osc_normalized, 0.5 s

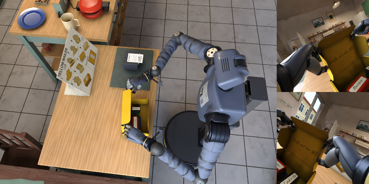R 563 -17 1051, 50 55 -67, 62 30 72, 28, tips 13 17 124, 16 76 125, 7 44 68, -10 40 60, -21 40 54. L 539 205 1054, 61 -43 -66, -67 16 -72, 23, tips 13 -21 124, 16 -74 125, 6 -44 68, -10 -40 60, -21 -40 55. Base. Camera 398 551 2304, 8 -42 -90, -99 -12 -3

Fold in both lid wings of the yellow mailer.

[-0.027, -0.045, 0.062, 0.310, -0.304, -0.162, 0.34, -0.002, -0.012, -0.005, -0.004, 0.015, 0.001, 0.000, 0.000, 0.026, 0.001, -0.001, 0.021, -0.003, -0.005, 0.017, -0.032, 0.028, 0.065, -0.256, -0.346, 0.159, 0.37, -0.001, 0.020, -0.003, 0.000, -0.026, 0.002, 0.000, 0.000, 0.016, 0.001, -0.003, 0.021, 0.003, 0.001, 0.015, 0.000, 0.000, 0.000]
